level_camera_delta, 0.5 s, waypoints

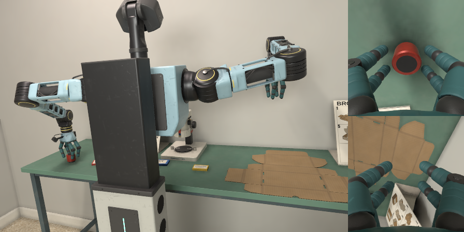R 445 163 1104, 0 100 0, 6 0 100, 40, tips 19 -28 131, 19 28 131, -19 28 131, -19 -28 131. L -602 443 1280, 0 100 0, -87 0 49, 53, tips 19 35 131, 19 -35 131, -19 -35 131, -19 35 131. Base. Camera 1262, -1 20 98, 100 7 0

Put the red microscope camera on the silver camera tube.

R500500500500500500501i500500500m500500500r500500500 L500500500500500500482t500490500i500509500m500509500r500491500 B500500500
